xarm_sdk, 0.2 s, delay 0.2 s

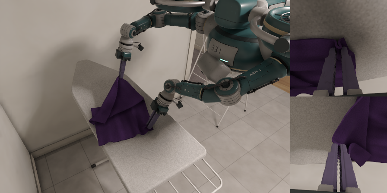R 392 -362 1048, 22 -4 -97, 17 98 0, 4. L 386 -104 905, 40 -14 -91, 33 95 0, 9. Camera 756 437 1585, -43 -67 -61, -84 54 0
right.set_servo_cartesian([392.2, -362.4, 1047.6, -180.0, 12.9, 170.0])
right.set_gripper_position(38)
left.set_servo_cartesian([385.6, -104.3, 905.4, -179.9, 24.8, 161.0])
left.set_gripper_position(95)

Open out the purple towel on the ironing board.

right.set_servo_cartesian([436.1, -374.7, 1075.5, -179.3, 21.1, 168.0])
right.set_gripper_position(0)
left.set_servo_cartesian([440.9, -71.1, 960.9, -179.5, 29.3, 159.9])
left.set_gripper_position(80)
